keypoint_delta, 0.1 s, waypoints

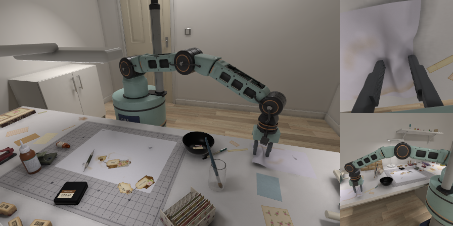R 357 491 579, 0 100 -1, -95 0 32, 36. Camera 1231, -1 44 90, 100 3 0

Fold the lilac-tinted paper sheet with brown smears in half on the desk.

R499508499505501502497501505
